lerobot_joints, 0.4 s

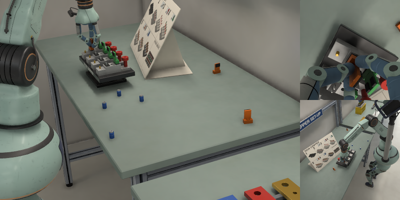R joints -54 33 86 -7 57 57, 326 447 119, 0 0 -100, 100 0 0, 10, tips 0 -1 143, 17 8 146, -17 8 146. Torso joints 285. Base. Camera -128 -1337 724, 33 84 -43, 92 -39 -6
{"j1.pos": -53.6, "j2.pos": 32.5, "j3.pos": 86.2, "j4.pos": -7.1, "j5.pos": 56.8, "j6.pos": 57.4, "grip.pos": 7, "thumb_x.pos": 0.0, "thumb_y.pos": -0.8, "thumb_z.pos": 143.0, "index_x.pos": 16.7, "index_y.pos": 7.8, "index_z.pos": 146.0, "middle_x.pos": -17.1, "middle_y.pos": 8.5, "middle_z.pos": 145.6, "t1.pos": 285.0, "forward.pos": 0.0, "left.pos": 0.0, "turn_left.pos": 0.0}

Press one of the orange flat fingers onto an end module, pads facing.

{"j1.pos": -53.6, "j2.pos": 32.4, "j3.pos": 86.0, "j4.pos": -7.0, "j5.pos": 57.3, "j6.pos": 57.3, "grip.pos": 8, "thumb_x.pos": 0.0, "thumb_y.pos": -3.0, "thumb_z.pos": 143.2, "index_x.pos": 18.8, "index_y.pos": 8.8, "index_z.pos": 146.2, "middle_x.pos": -19.0, "middle_y.pos": 9.4, "middle_z.pos": 145.8, "t1.pos": 285.2, "forward.pos": 0.1, "left.pos": 0.2, "turn_left.pos": 0.0}
